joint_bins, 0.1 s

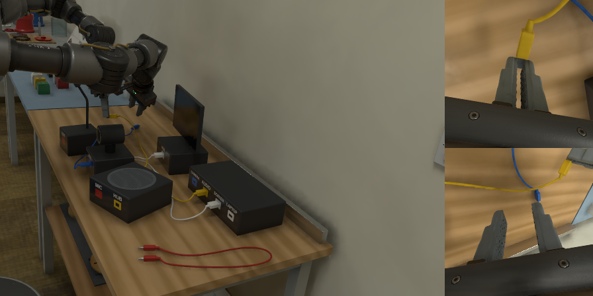R joints 78 -16 -77 51 -65 1 114, 524 237 146, -8 58 -81, -59 63 51, 31. L joints 95 66 -117 118 -59 -9 -53, 427 399 68, 12 -13 -99, -20 -98 10, 7. Torso joints 728. Base. Camera 412 -1244 635, 26 89 -38, 96 -24 12

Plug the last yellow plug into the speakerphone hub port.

128 128 128 128 128 128 128 72 127 131 130 129 134 128 158 0 128 128 128 128
